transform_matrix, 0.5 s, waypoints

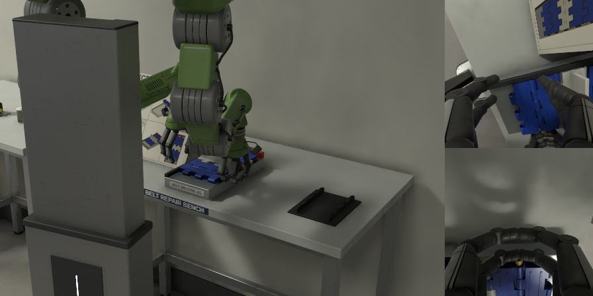R 459 -138 34, 0 0 -100, -98 20 0, 0, tips 18 -6 129, 18 5 129, -18 6 130, -18 -5 130. L 473 53 90, 0 0 -100, 88 -47 0, 60, tips 18 38 146, 18 -38 147, -18 -44 147, -18 60 147. Base. Camera -1158 -752 795, 87 35 -35, 38 -92 1
right matrix: -0.200 -0.980 -0.002 0.459 -0.980 0.200 -0.005 -0.138 0.005 0.001 -1.000 0.034; gripper: 0.000; thumb: 0.018 -0.006 0.129; index: 0.018 0.005 0.129; middle: -0.018 0.006 0.130; ring: -0.018 -0.005 0.130
left matrix: 0.471 0.882 0.005 0.473 0.882 -0.471 0.001 0.053 0.003 0.004 -1.000 0.090; gripper: 0.060; thumb: 0.018 0.038 0.146; index: 0.018 -0.038 0.147; middle: -0.018 -0.044 0.147; ring: -0.018 0.060 0.147
base: 0.000 0.000 0.000

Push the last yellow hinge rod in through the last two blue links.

right matrix: -0.208 -0.978 0.001 0.459 -0.978 0.208 0.001 -0.134 -0.001 -0.001 -1.000 0.036; thumb: 0.018 0.012 0.116; index: 0.018 -0.021 0.108; middle: -0.018 -0.021 0.107; ring: -0.018 0.022 0.108
left matrix: 0.470 0.882 0.006 0.473 0.882 -0.470 0.002 0.052 0.004 0.004 -1.000 0.091; gripper: 0.059; thumb: 0.019 0.039 0.147; index: 0.018 -0.039 0.148; ring: -0.018 0.061 0.147
